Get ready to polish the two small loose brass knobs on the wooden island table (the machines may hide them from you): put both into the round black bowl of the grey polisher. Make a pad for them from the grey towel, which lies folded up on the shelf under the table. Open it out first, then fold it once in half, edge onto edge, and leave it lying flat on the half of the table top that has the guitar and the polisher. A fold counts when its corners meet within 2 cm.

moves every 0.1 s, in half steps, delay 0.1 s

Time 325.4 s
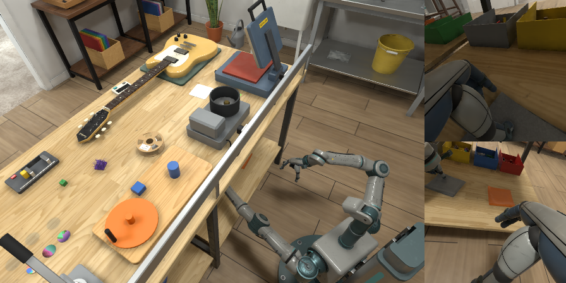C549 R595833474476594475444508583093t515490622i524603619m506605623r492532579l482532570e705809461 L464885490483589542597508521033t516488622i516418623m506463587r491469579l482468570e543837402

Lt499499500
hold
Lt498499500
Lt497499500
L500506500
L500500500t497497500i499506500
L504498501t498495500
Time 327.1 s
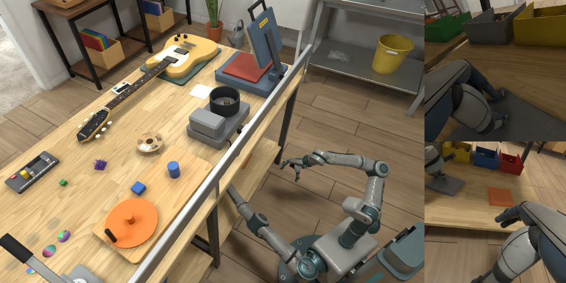C549 R595833474476594475444508583093t515490622i524603619m506605623r492532579l482532570e705809461 L469885491484590541597508522004t515470622i516437622m506463587r491469579l482468570e541832400

Lt500496500i499497501
Lt500496500
Lt499496500i500503499
Lt500496500i501505499
L501500501t500496500i501503500
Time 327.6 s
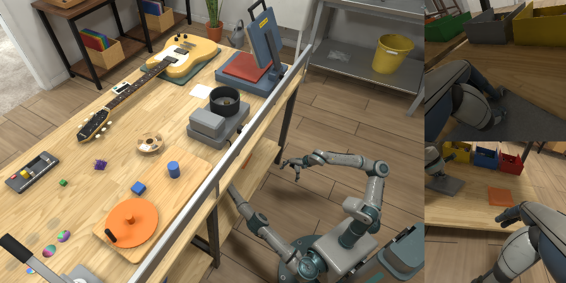C549 R595833475476594475444508583093t515490622i524603619m506605623r492532579l482532570e705809461 L470885492484590541597508521000t515464622i515434623m506463587r491469579l482468570e541831400

Li500498500
Lt500497500i500498500
Lt500496500i500502500
Li500501500
Lt500495500
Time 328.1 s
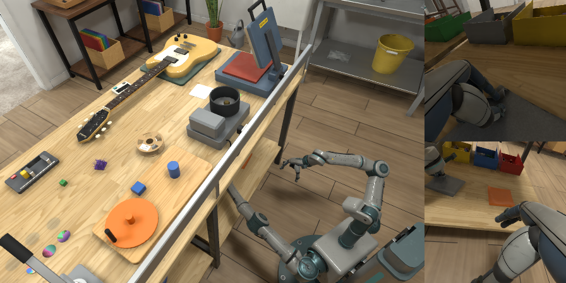C549 R595833475476594475444508583093t515490622i524603619m506605623r492532579l482532570e705809461 L470885492484590541597508521000t516460622i516437622m506463587r491469579l482468570e541831400

Li500503499
L504500501t499494499i500504499
L511500502t499493499i500501500
L516500504i499496501
L516500504i499497501
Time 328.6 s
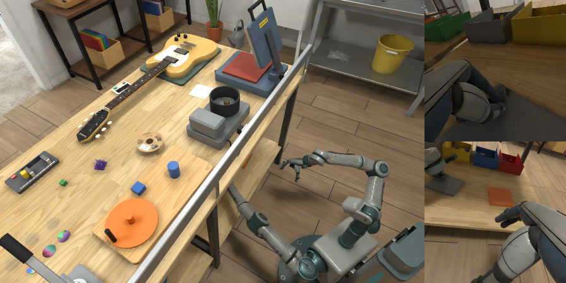C549 R595833475476594475444508583093t515490622i524603619m506605623r492532579l482532570e705809461 L472885492484590541597508521000t516457624i516439622m506462588r491469579l482468570e541830400

L517500502i500503499
L517500502
L517500505
L517500505i499496501
L511500502i499494501
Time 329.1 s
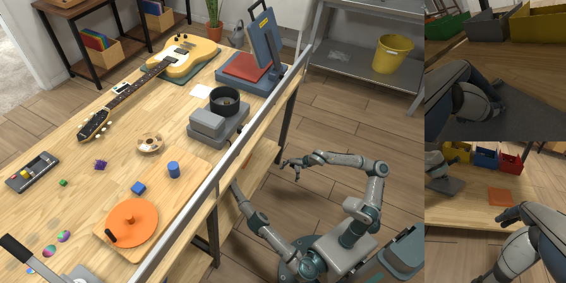C549 R595833475476594475444508583093t515490622i524603619m506605623r492532579l482532570e705809461 L476885493484590541597508521000t516456624i516441621m506462588r491469579l482468570e541827399

Li500496501
Li500499500
hold
Lt499499499i500503500
L500482500t499512498i500501500
L497454500t498510498i500501500
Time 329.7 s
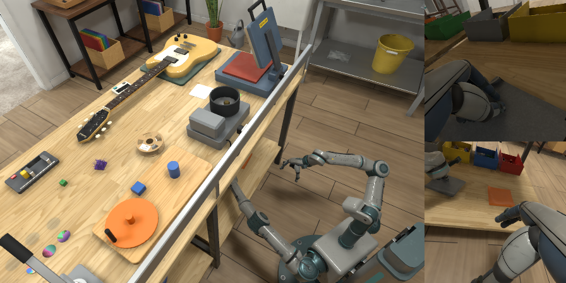C549 R595833475476594475444508583093t515490622i524603619m506605623r492532579l482532570e705809461 L477884493484590541597508521000t516459623i516438622m506463587r491469579l482468570e541826399

L484444499t498518499i499491501
L467456494t499507500i499495501
L455468493t500512500i499490500
L445472495t501513500i500488500
L460482496
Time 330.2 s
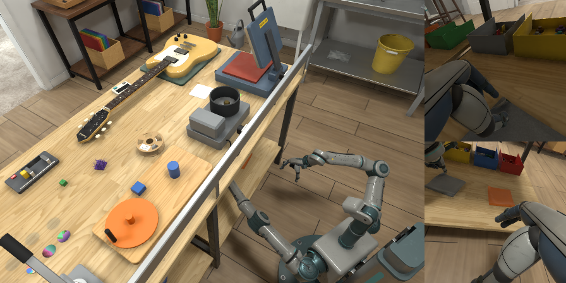C549 R595833474476594475444508583093t515490622i524603619m506605623r492532579l482532570e705809461 L469873492484590541597508522014t515476622i515429623m506463587r491469579l482468570e542826399

L484494496t500507500
hold
L499502501
hold
hold
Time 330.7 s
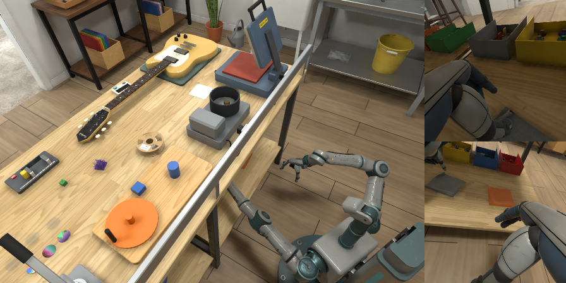C549 R595833475476594475444508583093t515490622i524603619m506605623r492532579l482532570e705809461 L466871492484590541597508521028t515485622i515420623m506463587r491469579l482468570e545832403

hold
Lt500501500i500497500m500500502
Lt500507501i501491499m499493514
Lt500516501i504483498m499472530
Lt500520500i507481497m499452532
Lt500518499i506485497m501443521
Li505492498m501462507
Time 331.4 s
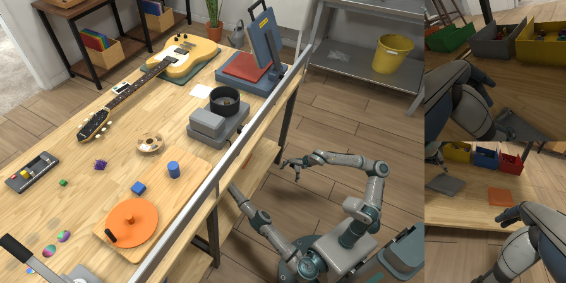C549 R595833475476594475444508583093t515490622i524603619m506605623r492532579l482532570e705809461 L466871492484590541597508522064t515500623i519404621m505437616r491469579l482468570e545832403

Lm501478500
Lm501491499
Lt500498500i500502501m501500500
L517506497499500499500t500495500i500504502m500504500
L541514492494502497500
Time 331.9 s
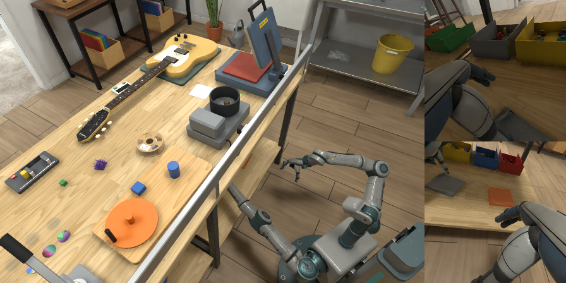C549 R595833475476594475444508583093t515490622i524603619m506605623r492532579l482532570e705809461 L466871492484590541597508522093t515510622i524397619m506396623r491469579l482468570e545832403

L553520487493502496500t500489500i500510503m500510500
L565526487491502495500t500499500i500501500m500500499
L565526487491502495500t500489501i499505501m500505500r500501497l501501498
L560524488491502495500t500495500i500505501m500505500r500500499l500500501
L546526491493502496500t500491499i500510501m500511500l500500501
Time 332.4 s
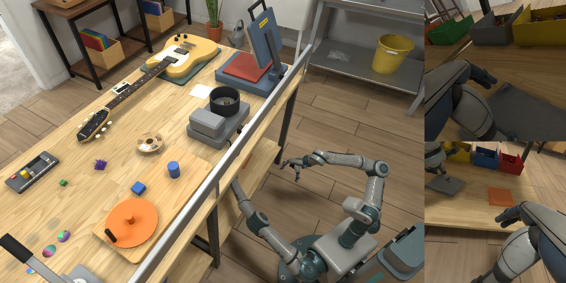C549 R595833475476594475444508583093t515490622i524603619m506605623r492532579l482532570e706809461 L480877489487592536598506519082t515501623i524404621m506403623r491469578l482468570e540818395

L527528495t500493500i500504501m500506500l500500501
L507528498t500503499m500501499l500500501
L500528500499500499500t500500499i500502500m500502500
L500524500
Lt500498500
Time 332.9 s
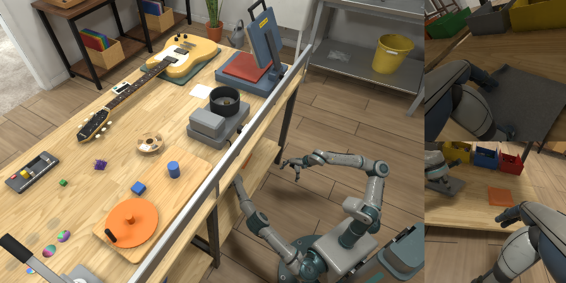C549 R595833475476594475444508583093t515490622i524603619m506605623r492532579l482532570e705809461 L487884488489594533598505518068t515495622i523412623m506412623r491469578l482468570e539818395

L500504500t500498501i500502500
Lt500486500i500508501m500508499r500501497l501500498
Lt501474497i499514500m500515498r500501496l502501496
Lt501479497m500512498r500501496
Lt500491498i500506499m500506499r500501496l502501496
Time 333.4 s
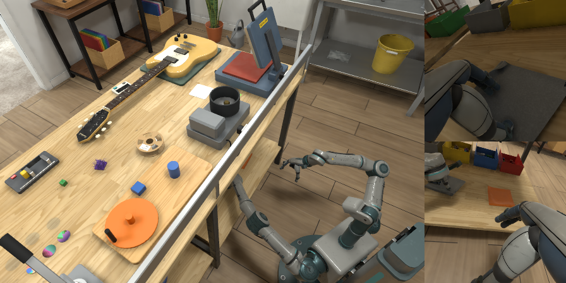C549 R595833474476594475444508583093t515490622i524603619m506605623r492532579l482532570e705809461 L487885488489594533598505518045t516482622i523422624m506421622r492469576l482469568e539818395

Li500503499m500503500r500501496l502501496
Lt499505501i500501500m500502501r500501496l501501496
Lt499505501m500501501r500501496l501500497
Lt499503501i501502500m500503500r500501496
Lm500503500r500500497l500499500
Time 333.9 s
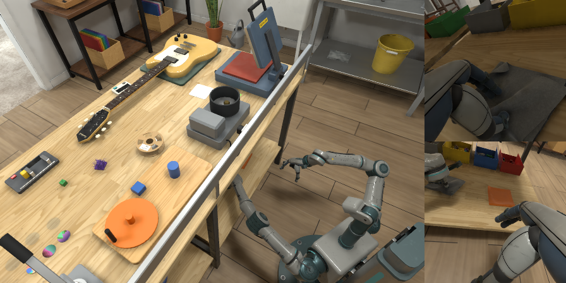C549 R595833474476594475444508583093t515490622i524603619m506605623r492532579l482532570e705809461 L487885488489594533598505518032t516475620i523429623m506427622r492471571l484470562e539819395

Lt499501501r500499499l500499502
Lr500499501l500499504
Lt499502501r500499502l500499504
Lr499500502l500499504
L501502496500502500500r499500502l500499504
L504502490500504500500r500500502
L509500478500508500500l500499503
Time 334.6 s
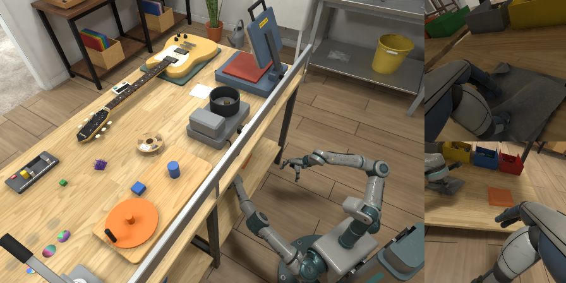C549 R595833474476594475444508583093t515490622i524603619m506605623r492532579l482532570e705809461 L487885487489594533598505518031t516477621i524431622m506430622r491470574l483469565e539818394

L516500466500514500500r500500501
L519502460499518499500l500500502
L518502457500520497500
L521502457501520499500
L521502457500520500500
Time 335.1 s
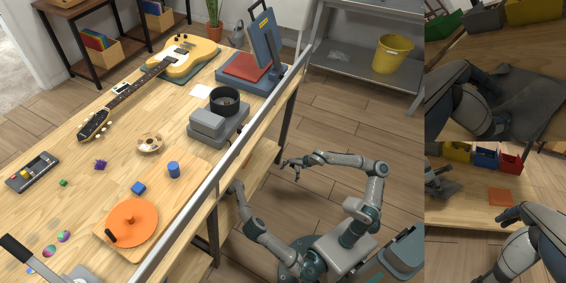C549 R595833475476594475444508583093t515490622i524603619m506605623r492532579l482532570e706810461 L491885479494594534600505504032t516477622i524431622m506430622r492470576l482468568e533810383

L520502458499520499500
L520502456499520499500l500499501
L517502464500516500500
L512502476500510500500
L507488487499506499500
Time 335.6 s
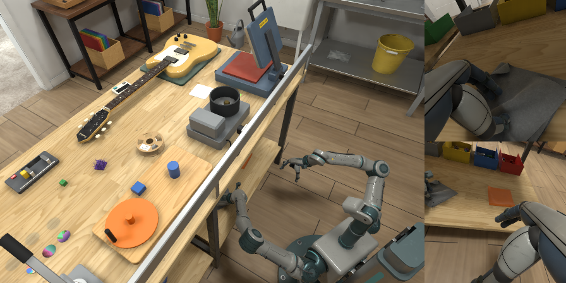C549 R595833474476594475444508583093t515490622i524603619m506605623r492532579l482532570e706810461 L497885467500594535599505486032t516477622i524431622m506430622r492470576l482468568e528806368

L501460496r500499500
L487448507497498500500t500502500i500499501m500499501
L468462522492492500500t500505500i500494501m500494501r500500501l500500501
L452480534486490498500t500505500i500492500m500492500r500500501
L445490539484488499500t500504500i500492500m500493500l500500501
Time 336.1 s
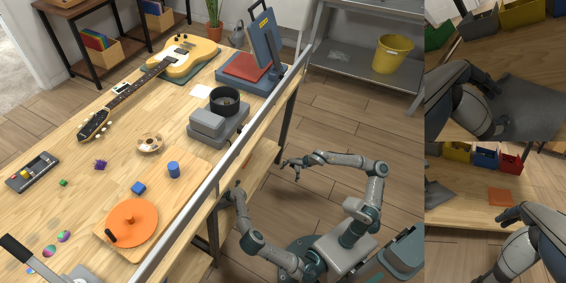C549 R595833474476594475444508583093t515490622i524603619m506605623r492532579l482532570e705809461 L494877468500595532599504486036t515480622i524429623m506428623r492469577l482468569e529803367

L441492543484486499500t500498500i500499500m499500500l501500502
L442494544484486499500i500502500m500502500
L456494535489490500500
L479498516t500499500
L494498503
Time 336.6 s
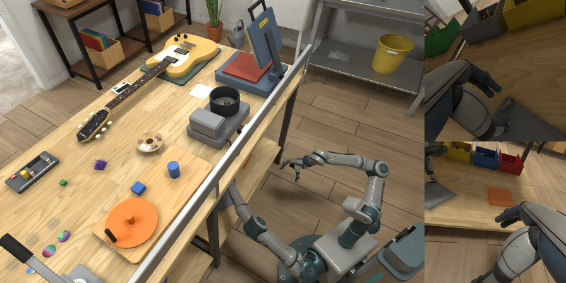C549 R595833475476594475444508583093t515490622i524603619m506605623r492532579l482532570e705809461 L480875478499598518600501497040t515480622i524425623m506424623r492469578l482468571e535812387

hold
hold
L500508500494496500500t500496500i500504500m500502500l500499500
L499516501492490500500t501486497i499509499m500507498r500501496l501500498
L500520503492488500500t500496500i500505500m500505500r500500499l500499500
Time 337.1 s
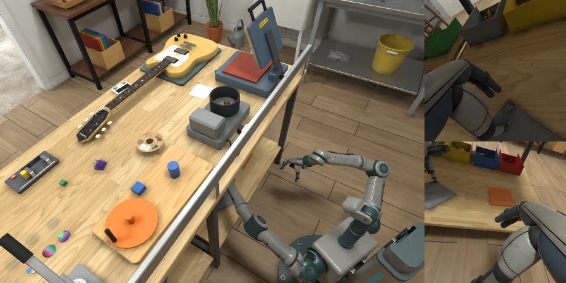C549 R595833474476594475444508583093t515490622i524603619m506605623r492532579l482532570e705809461 L479875478499599516600502499039t515479622i524426623m506425623r492469578l482468571e536813389

L500518503492490500500t500499501m500504501l500500501
L501520501t500493498i500505499m500503499r500500499l501500500
L500524500t500501500i500501500m500499500r500500501l500500501
L499524499i500499500m500500501
L500524500m500499501
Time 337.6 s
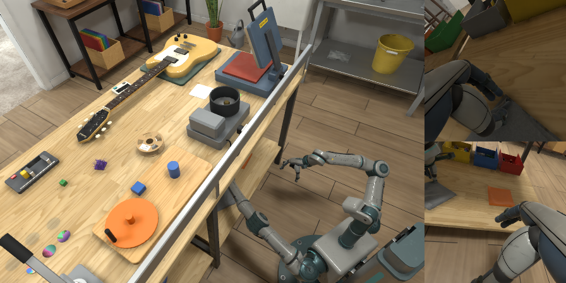C549 R595833474476594475444508583093t515490622i524603619m506605623r492532579l482532570e705809461 L479881478498599510600502505021t516469620i524434622m506431622r492469577l482468570e539818395

L500514500t500502501
Lr500500499
hold
L500500500
hold
L500502497
L500502494
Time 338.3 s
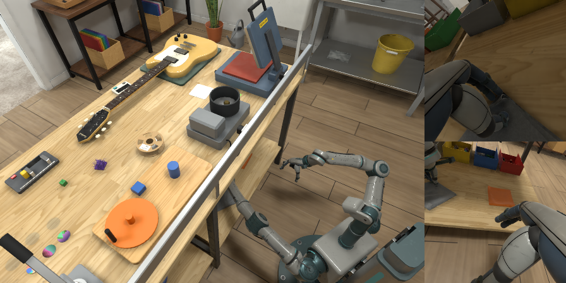C549 R595833475476594475444508583093t515490622i524603619m506605623r492532579l482532570e705809461 L479884478498599511600502505028t515474622i524431623m506430623r492469578l482468570e539820395

hold
hold
hold
Lt500495500i500504500m500505500
hold
Lt500495500i500505500m500505500
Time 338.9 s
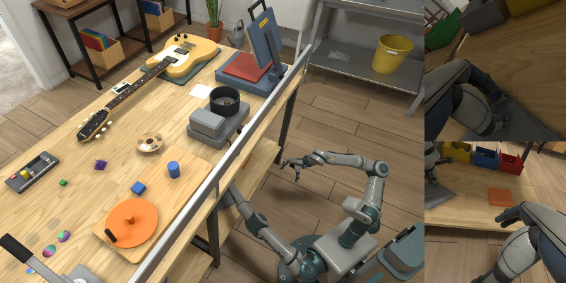C549 R595833475476594475444508583093t515490622i524603619m506605623r492532579l482532570e705809461 L479885478498599511600502505023t515472622i524433623m506433623r492469578l482468570e538819394

Lt500496500i500505500m500505500
Lt500496500i500505499m500505500
Lt500496500i500505499m500505500
Lt500496500m500505500
Lt500496500i500501500m500505500
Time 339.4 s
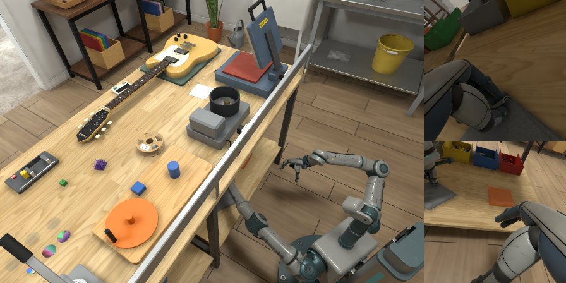C549 R595833475476594475444508583093t515490622i524603619m506605623r492532579l482532570e705809461 L479885478498599511600502505008t515465622i524441622m506442623r492469578l482468570e538819394

Lt500496500m500505500
Lt499496500m500505500
Lt499496500i500504499m500505500
Lt500495500i500505499m500505500
Lt500495500m500506500
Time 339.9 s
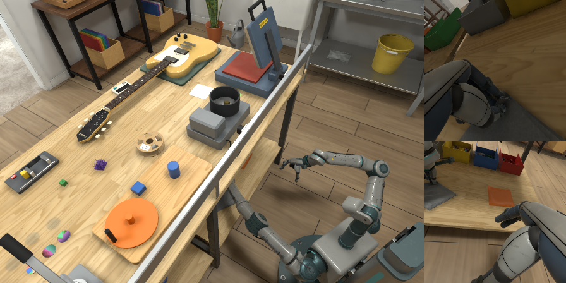C549 R595833475476594475444508583093t515490622i524603619m506605623r492532579l482532570e705809461 L479885478498599511600502505000t515461623i524443622m507447624r492469578l482468570e538819394

Lt500493499i500504499
Lt500497498i500505498m499504498
Lt500497498i500505498
Lt500495498i499503499m499506497
Lt502479492i497507498m499512494r500501498l501500498
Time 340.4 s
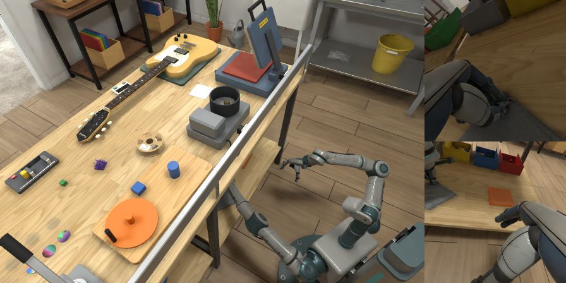C549 R595833475476594475444508583093t515490622i524603619m506605623r492532579l482532570e705809461 L479885478498599511600502505000t515462623i525448620m506449624r492469578l482468570e538819394

Lt505466482i495513495m497519490r500501496l502501496
L500490500t506458473i495518491m495524485r500501496
L500474500i496519491r500501496l502501496
L506456497507500498500r500501496l501501496
L514442494516504498500r500501496l501501496
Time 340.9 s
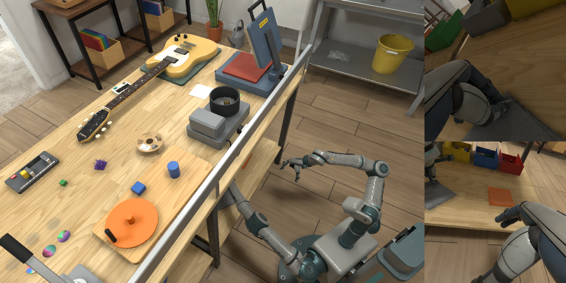C549 R595833475476594475444508583093t515490622i524603619m506605623r492532579l482532570e705809461 L479881478498599511600502505000t517460623i523447621m507452624r492470574l483469565e539818394

L517436494521506498500r500501496l501501496
L517436494521506498500r500501496l501500496
L518436492521506498500r500501496
L522436491521508495500r500501496
L522436488521508495500r500500496l500499498
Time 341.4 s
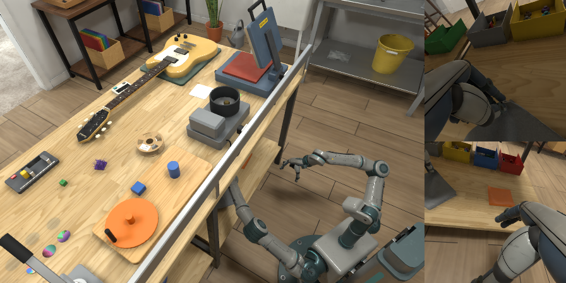C549 R595833475476594475444508583093t515490622i524603619m506605623r492532579l482532570e706810461 L484863476500595530600500500000t517460623i524447621m506453623r492472568l484470559e534805380

L524436487521506498500
L528436482521506498500r500500497
L531438482523508496500r500500497
L530438479523508496500
L532440478520506497500
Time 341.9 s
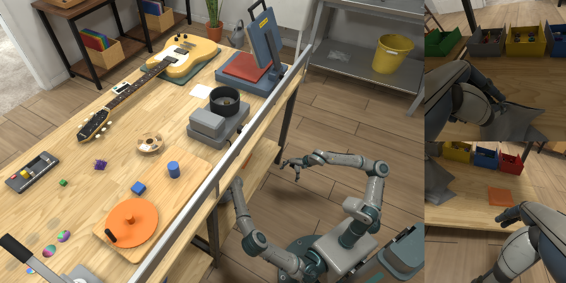C549 R595833474476594475444508583093t515490622i524603619m506605623r492532579l482532570e706810461 L492846473505587549600498493000t517460623i524447621m506453623r492472565l483469557e531798363

L533438476520506497500
L535438478523506496500
L535438478523508496500
L533440479521508498500
L530442479521506498500
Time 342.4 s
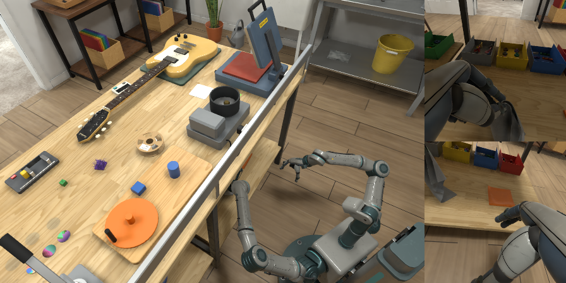C549 R595833475476594475444508583093t515490622i524603619m506605623r492532579l482532570e706810461 L501828467511575565599498486000t517460623i524447621m506453623r492472565l483469557e529797346

L530444479520506497500
L529446481518506495500
L526448484517506497500e493518469
L524452487514506500500e488526478
L521456487513506498500e488526483
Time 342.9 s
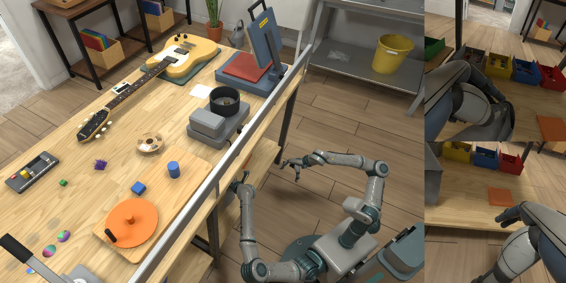C549 R595833474476594475444508583093t515490622i524603619m506605623r492532579l482532570e706809461 L509813462516562577598498481000t517459623i524447621m506453623r492472564l483469557e528801335

L519456485513504498500e494520483
L519458485513504498500e494518486
L519456485513504498500e493520487
L518458487513504498500e495514490
L513472493508504500500
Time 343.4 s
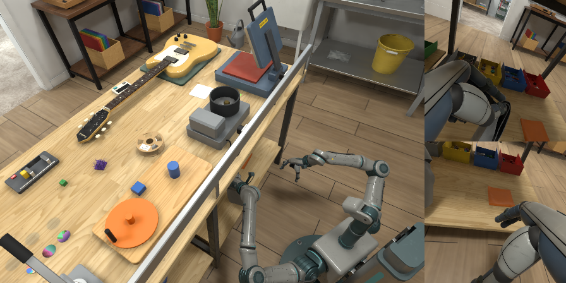C549 R595833474476594475444508583093t515490622i524603619m506605623r492532579l482532570e706809461 L515800458520552583597499477000t517460623i524447621m506453623r492472564l483469557e525807331

hold
hold
hold
hold
hold
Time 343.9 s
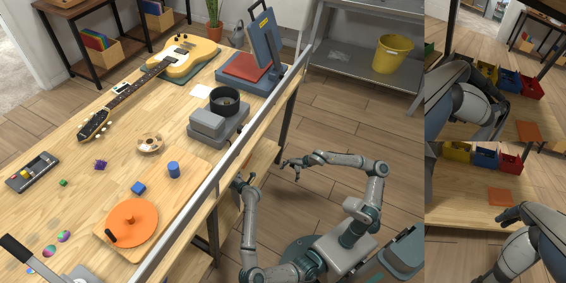C549 R595833475476594475444508583093t515490622i524603619m506605623r492532579l482532570e706809461 L516798457521550584597500475000t517460623i524447621m506453623r492472564l483469557e525807330

hold
hold
hold
hold
hold
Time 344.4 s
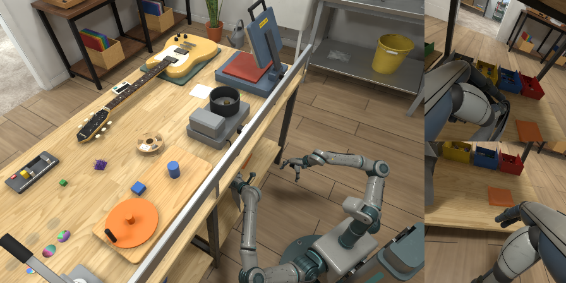C549 R595833475476594475444508583093t515490622i524603619m506605623r492532579l482532570e705809461 L516798457521550584597500475000t517460623i524447621m506453623r492472564l483469557e525807330

hold
hold
hold
hold
Lm497519487
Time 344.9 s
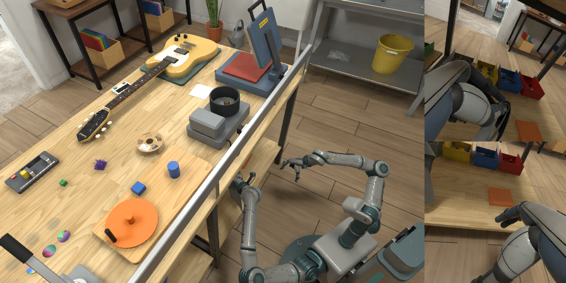C549 R595833475476594475444508583093t515490622i524603619m506605623r492532579l482532570e705809461 L516798457521550584597500475000t517460623i524447621m506453623r492472564l483469557e525807330

hold
hold
hold
hold
hold
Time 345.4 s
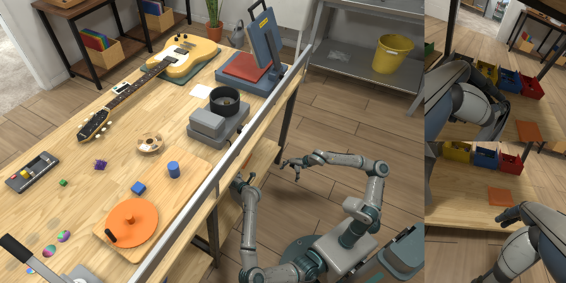C549 R595833475476594475444508583093t515490622i524603619m506605623r492532579l482532570e706809461 L516798457521550584597500475000t517460623i524447621m506454623r492472564l483469557e525807330

hold
hold
hold
hold
hold
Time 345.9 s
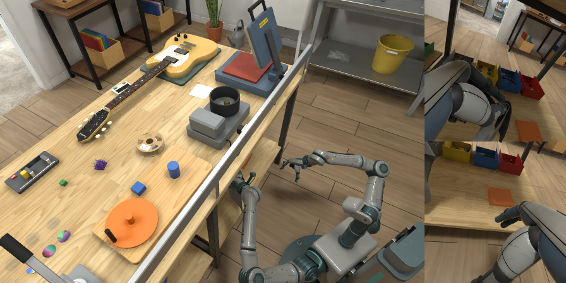C549 R595833475476594475444508583093t515490622i524603619m506605623r492532579l482532570e706809461 L516798457521550584597500475000t517460623i524447621m506454623r492472564l483469557e525807330

hold
hold
hold
hold
hold
